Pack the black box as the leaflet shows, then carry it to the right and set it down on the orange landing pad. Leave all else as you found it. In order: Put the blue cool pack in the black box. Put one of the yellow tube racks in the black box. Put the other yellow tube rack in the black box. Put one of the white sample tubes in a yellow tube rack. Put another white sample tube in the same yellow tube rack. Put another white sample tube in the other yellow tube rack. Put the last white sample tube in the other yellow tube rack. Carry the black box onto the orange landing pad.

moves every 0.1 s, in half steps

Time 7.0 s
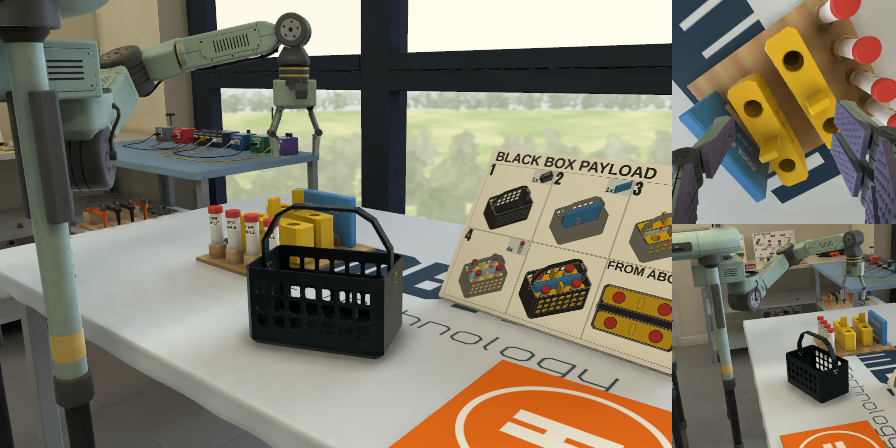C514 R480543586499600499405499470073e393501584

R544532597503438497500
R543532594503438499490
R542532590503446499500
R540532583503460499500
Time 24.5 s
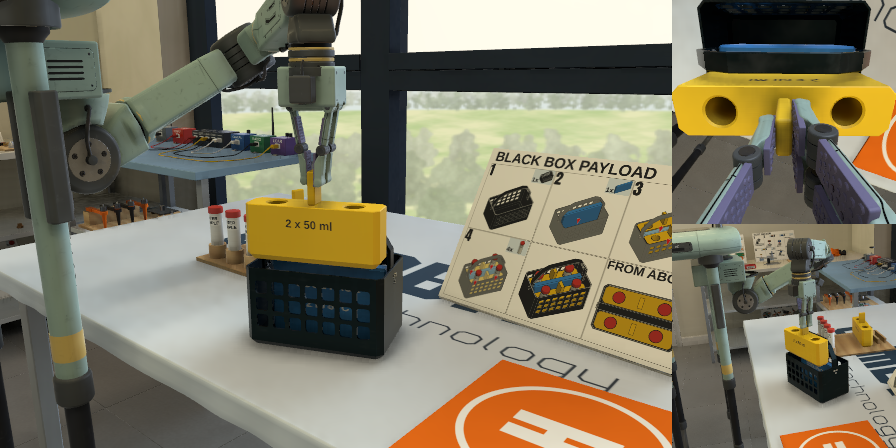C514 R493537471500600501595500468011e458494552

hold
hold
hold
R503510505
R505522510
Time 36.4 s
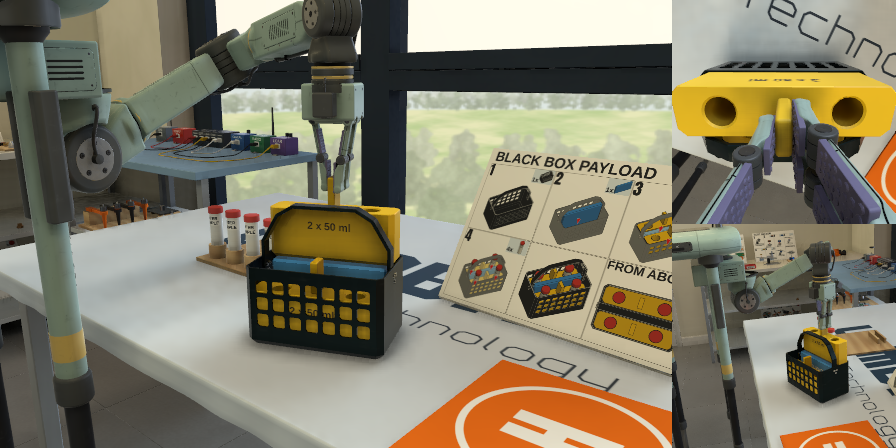C514 R500543491500600501594500467011e448496563

R499544504
R499554504
R499560504e504530512
R500564500
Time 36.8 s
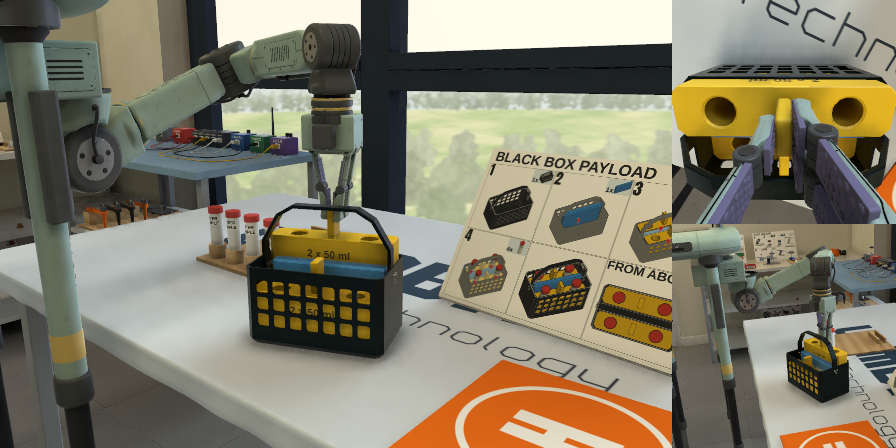C514 R500556491500600501594500467011e449501565

R501564498
R503562499
R503554499
R500542500
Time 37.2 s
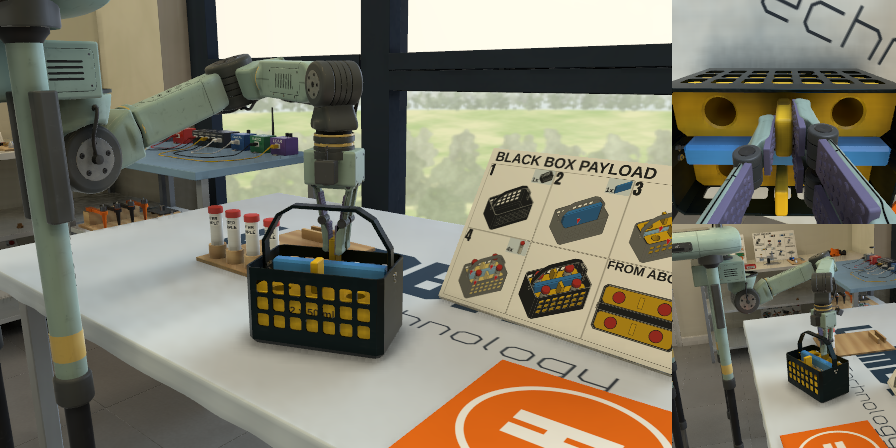C514 R500568491500600501594501467011e451506566

R498526499
R498512499
hold
hold
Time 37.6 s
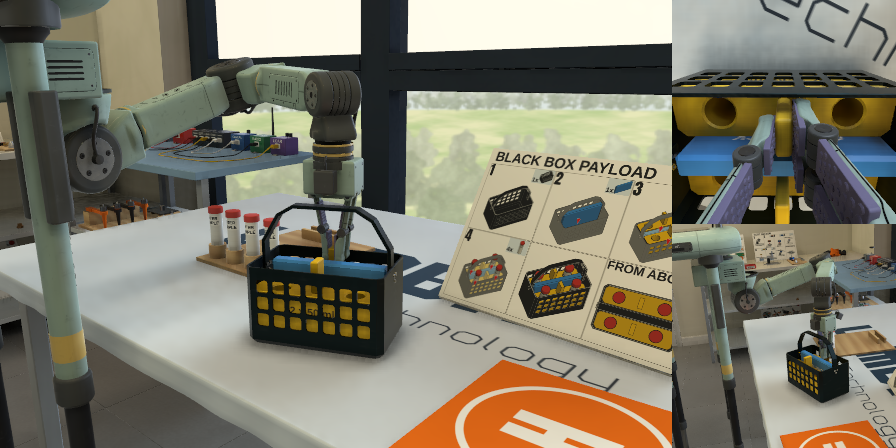C514 R500571491500600501594500467011e451508566

R500500500500500500518
hold
hold
hold
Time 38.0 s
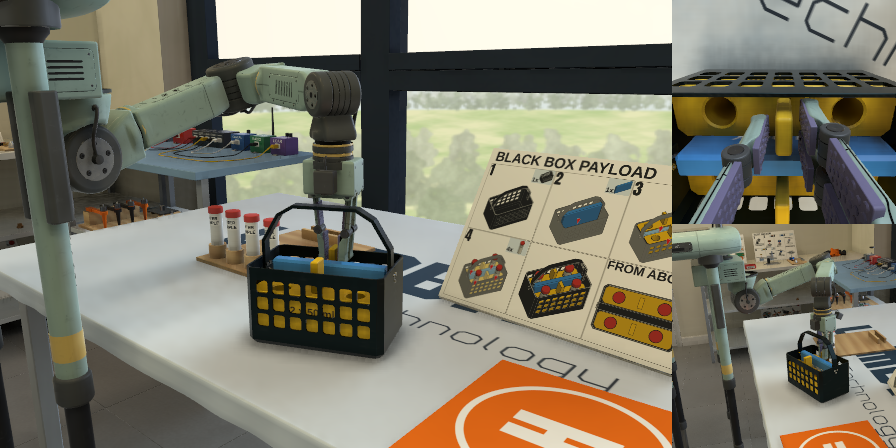C514 R500571491500600501594500467028e451507566

hold
hold
R500496500
R497478501
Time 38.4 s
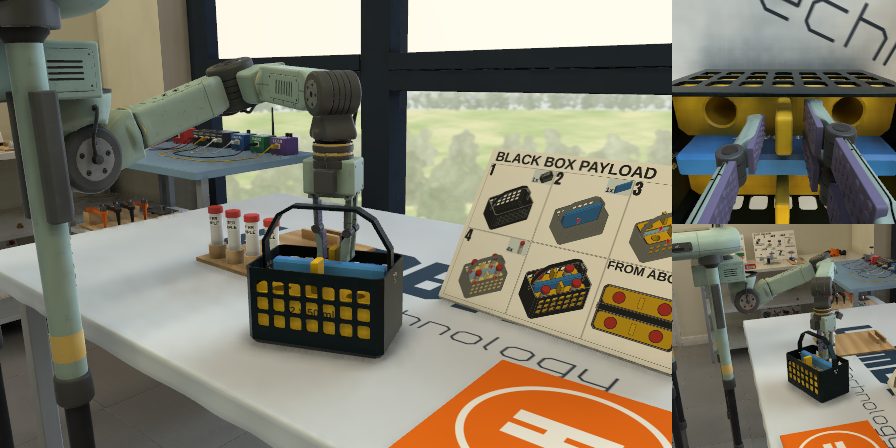C514 R500570491500600501594500467030e451507566

R497458503
R497446516
R493448534500500500504e471488518
R481456559500508500500
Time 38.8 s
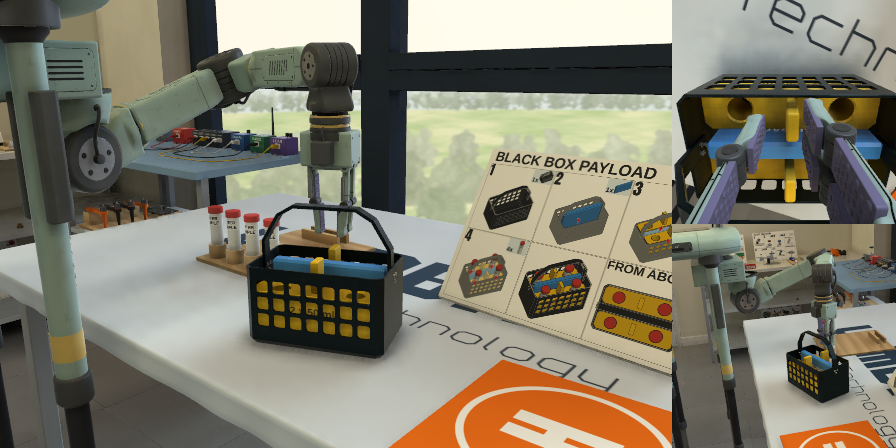C514 R499559496501600501594500466030e447504568

R468466578503514499506
R461476588505518497500
R454482594505520497505
R452488594504520499500e411522547
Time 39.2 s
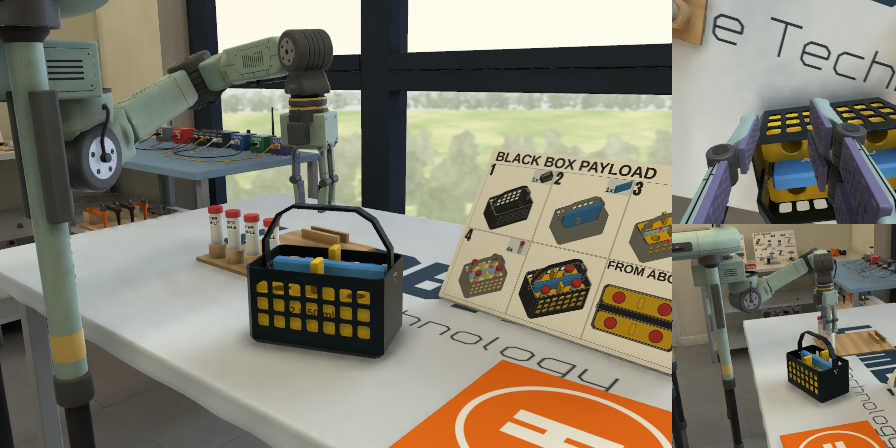C514 R490554515503600503589499454041e430504578

R451488591504518499507e412524538
R452490589504518499500e407522533
R449492591504520499507e392498521
R445496591505520497500e384498515
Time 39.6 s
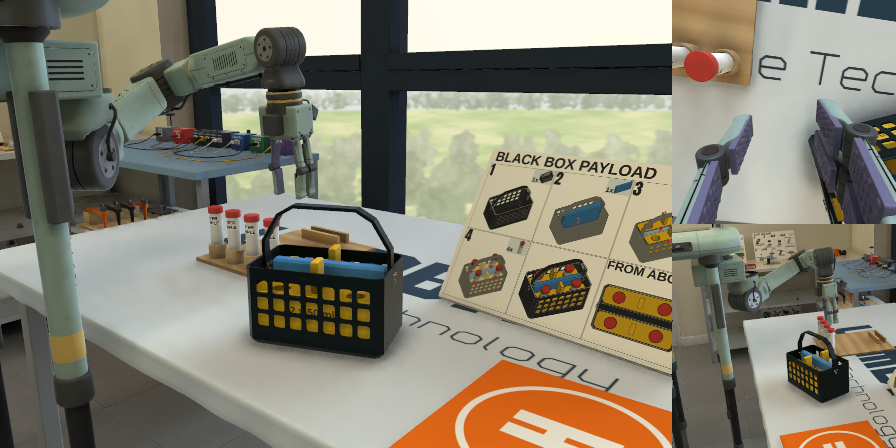C514 R479552535505600505581499442051e408508585

R440498592507520498503e384504508
R446508588504516499500e398518504
R461516574504512499500e415508497
R475526551e437494492
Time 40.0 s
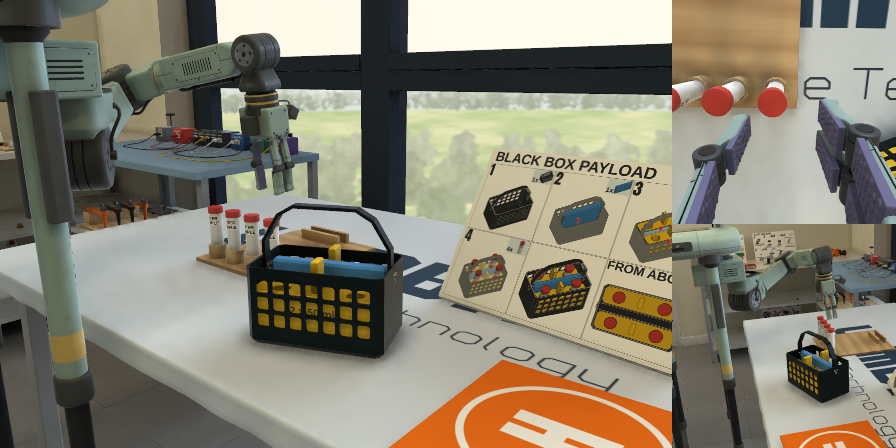C514 R469554552508599508574499433052e386511586

R487530527502502501500e466494493
R495522509e488500498
hold
R500500500500500500500
hold
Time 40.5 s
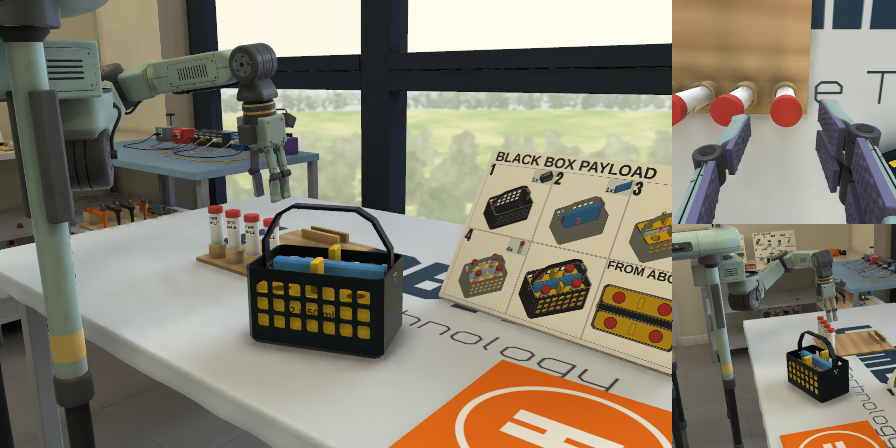C514 R467558554507599508574500433052e381510585

R500504500500500500503
R501520498500500500503
R501538498500500500494
R499554497
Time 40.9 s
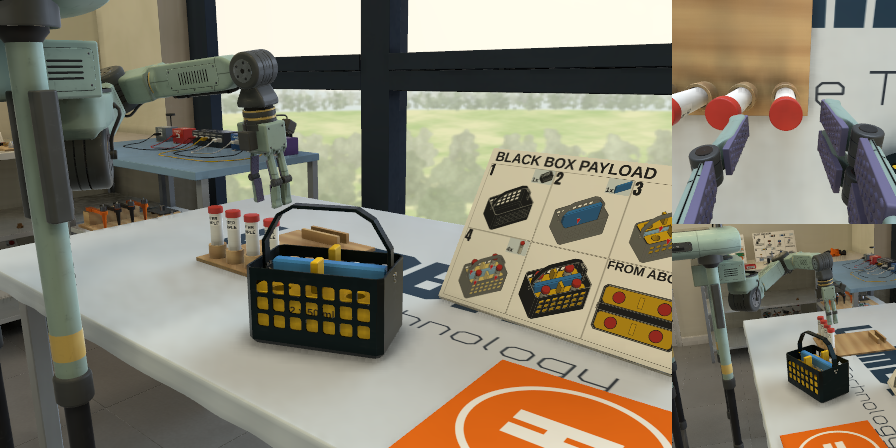C514 R468562554507599508574500433054e381512586

R499560497500500500490
R498550499
R498532499
R500516500
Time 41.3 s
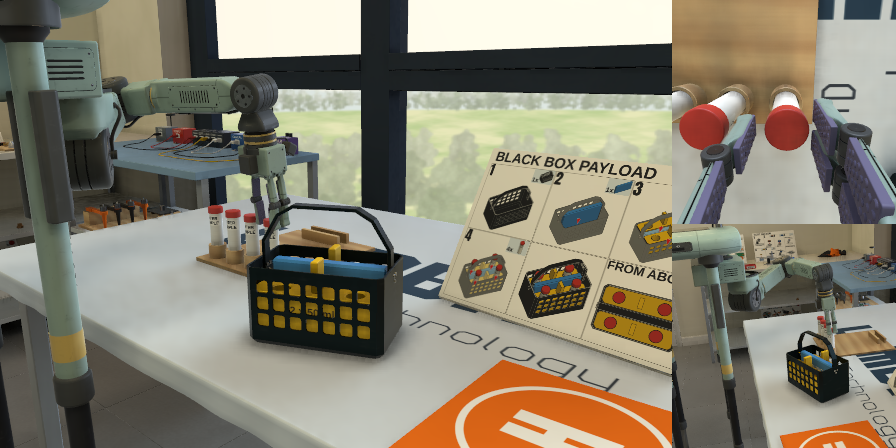C514 R467573554507599508574500433044e381516587

hold
R500500500
R500500500500500500479
hold
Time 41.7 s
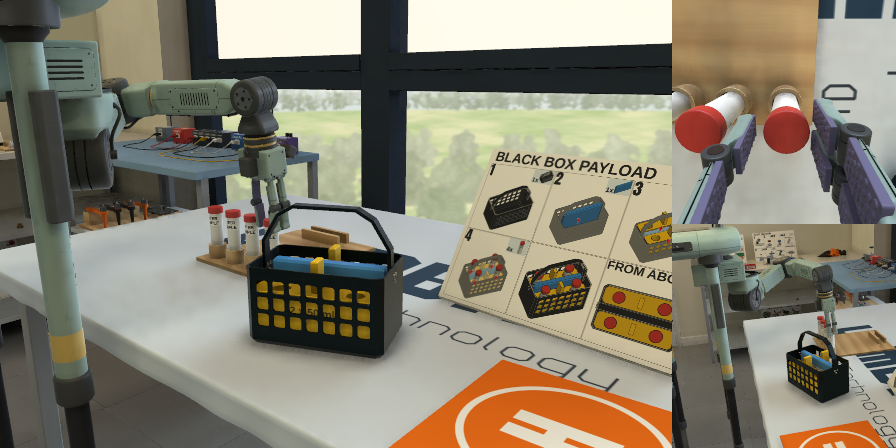C514 R467573554507599508574500433042e381516587

hold
hold
hold
hold
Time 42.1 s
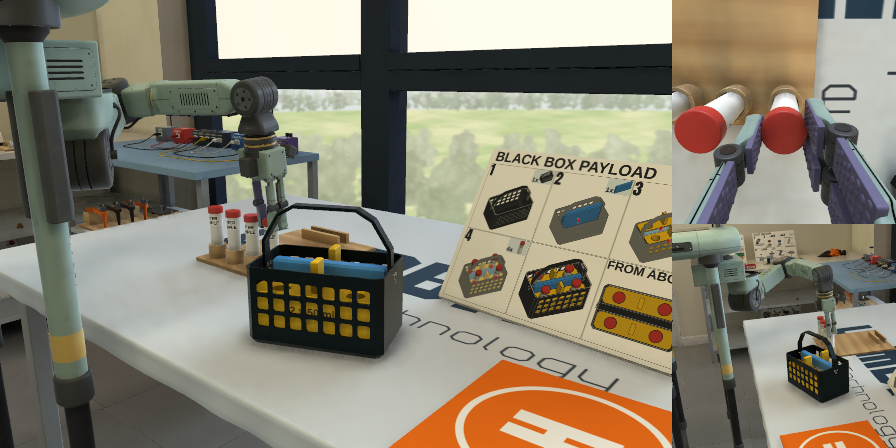C514 R467573554507599508574500433031e381517587

hold
hold
R500474500
R503448499
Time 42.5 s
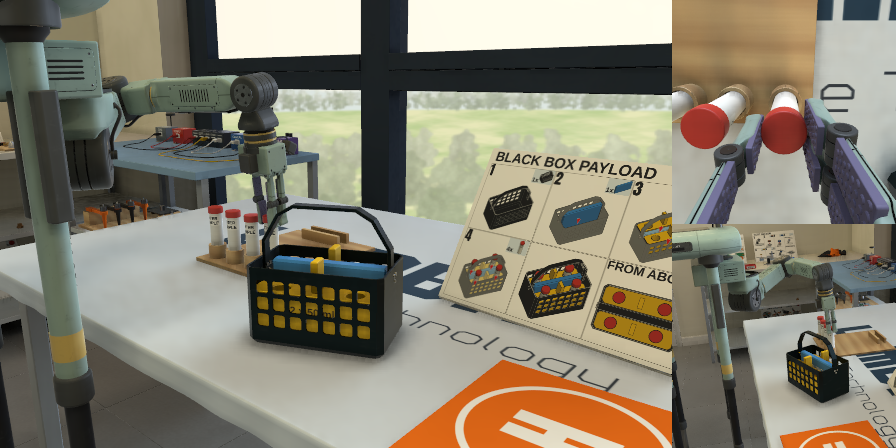C514 R467570554507599508574500433031e381516587

R504434493
R508432482
R519430462
R527432444
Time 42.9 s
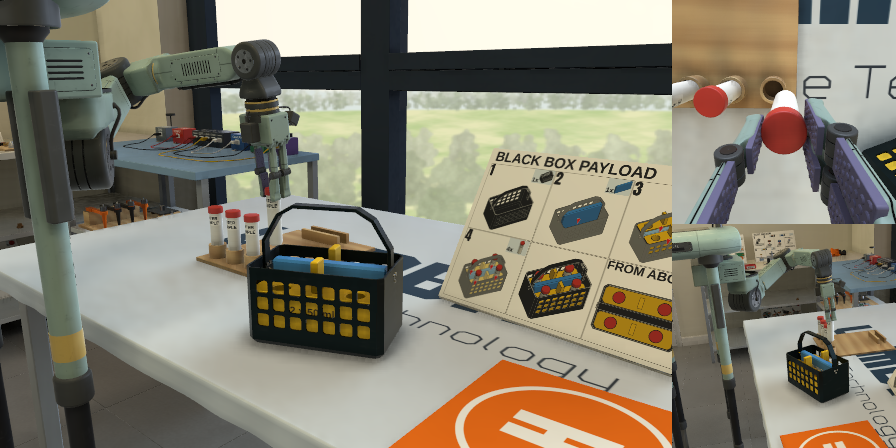C514 R470555548507599508574500433031e385507585

R534432429500498500500
R538432422500494500500e578446481
R538432422500492500500
R538434424498492499500e581462476
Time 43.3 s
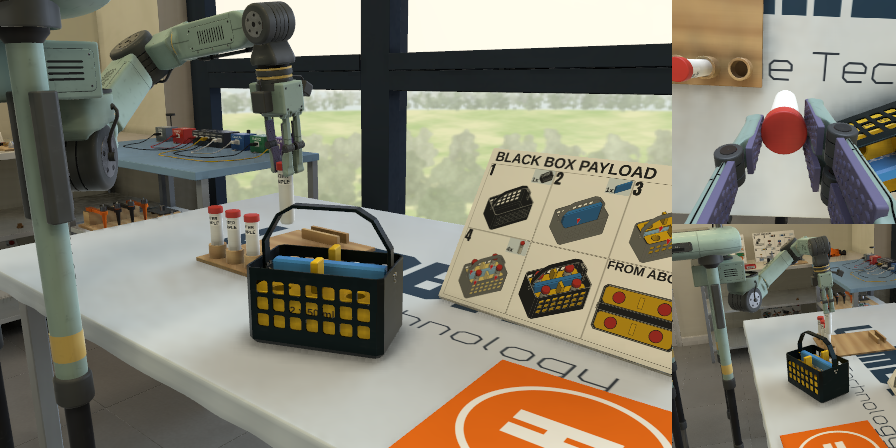C514 R478540531507599509577501436031e401495581

R537436426498490499500e586472475
R539436425500488500500e596480470
R542438417500488500500e599476461
R543446413500488500500e590468450
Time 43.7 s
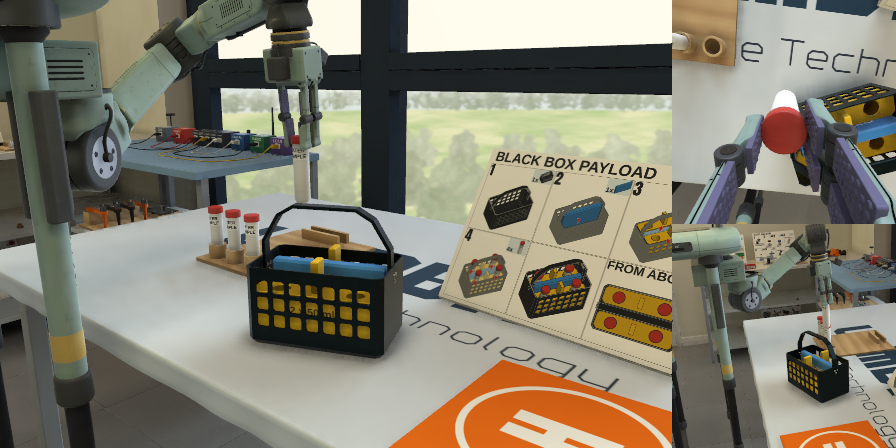C514 R487527514506599509582500443031e421489574

R541450412500488500500e591476446
R539454412501488498500e586480442
R539460412499488497500e588490438
R539466406498488499500e580484429
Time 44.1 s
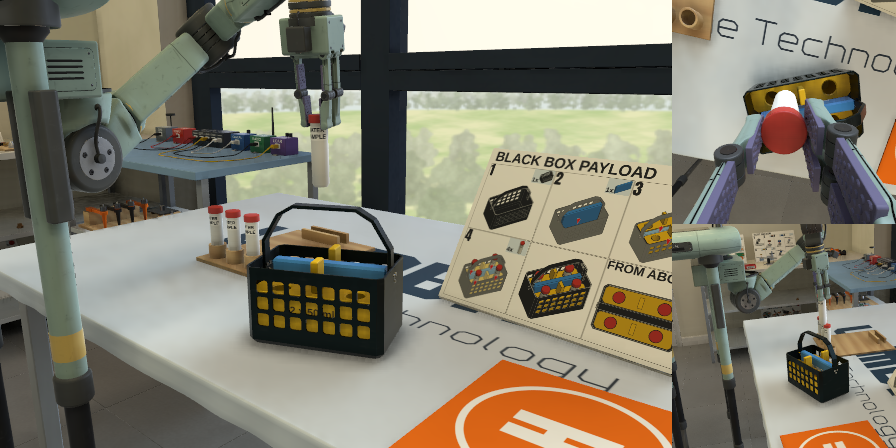C514 R495517495505599509587500450031e440484561

R543472400500486500500e581490421
R544478399501486498500e581496413
R541496406499486497500e563498422
R534516421499484497500e546500435
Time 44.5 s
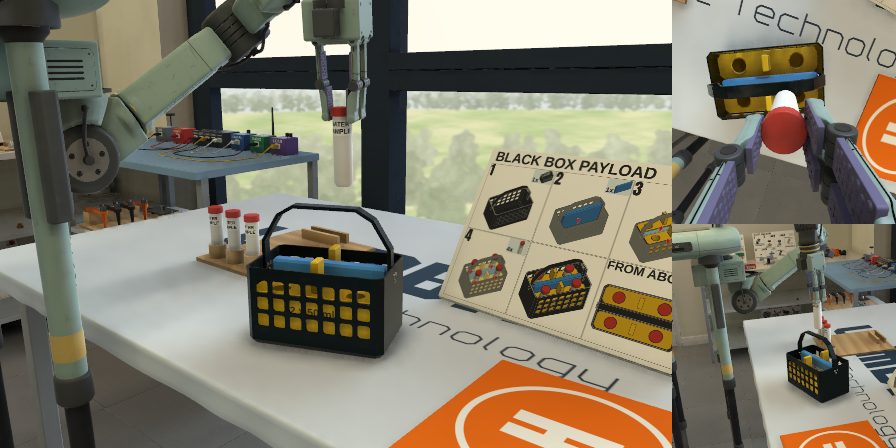C514 R504514474504599510592501460031e457483543

R527544444499486497500e546528462
R521568463498488499500e543546485
R511588485e527546507
R503594497e515542520
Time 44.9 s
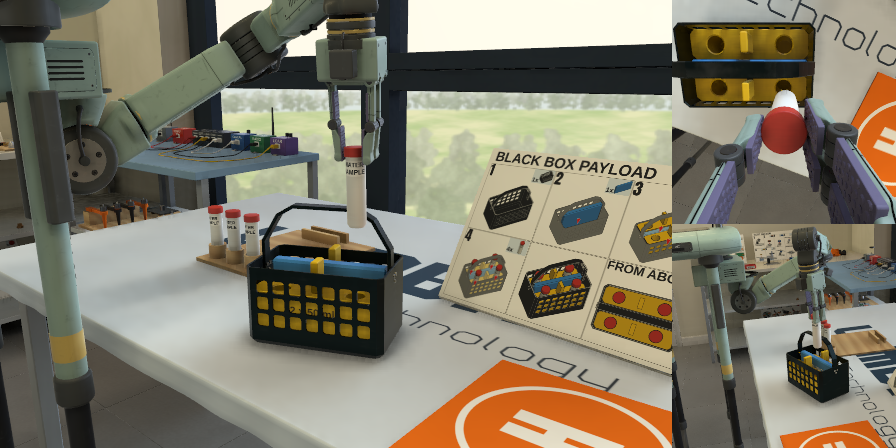C514 R508530467503599510594500467031e465490538

R499578504e508534521
R498554506500498500500e505524516
R499530504
R499510502500500500500
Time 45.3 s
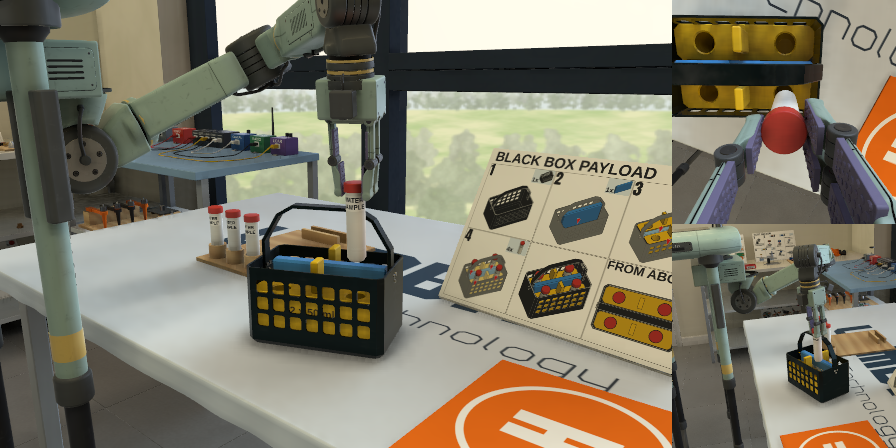C514 R508540468503599510595500468031e466495541

hold
hold
R498522499
R496544499
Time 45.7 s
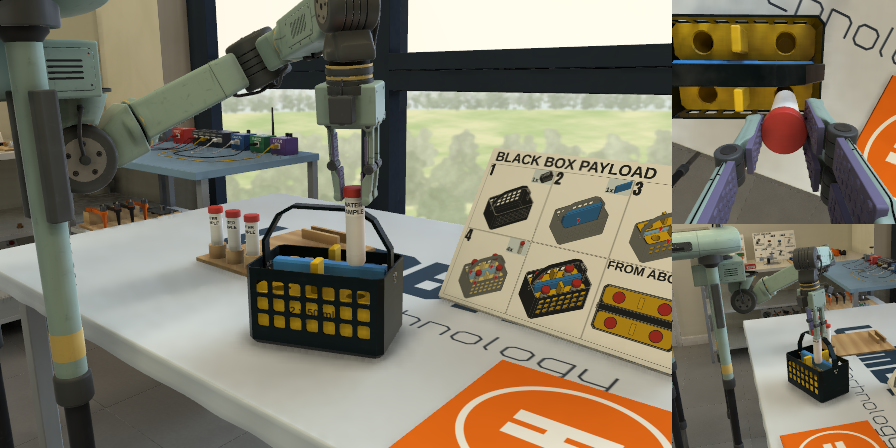C514 R507543468503599510595500467031e466496542

R496554501501500503500
R496552499
R498546499
R501540498
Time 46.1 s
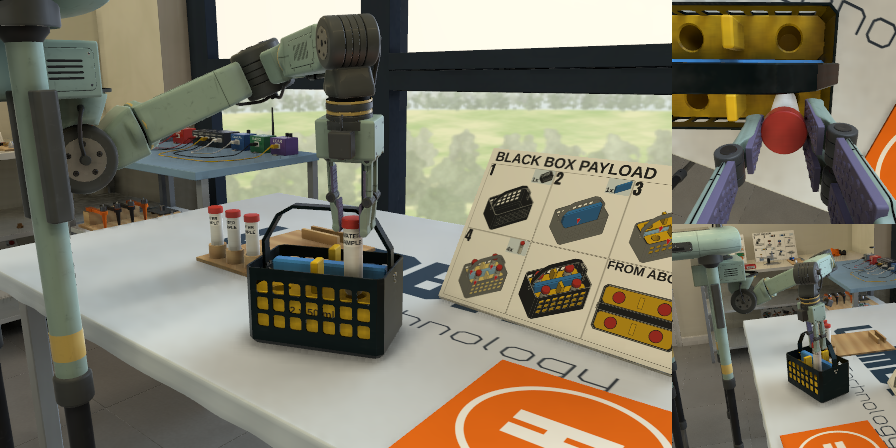C514 R507554468502599511595501467031e468500543

R502542501
R502552501
R502558501e509532505
R501558498
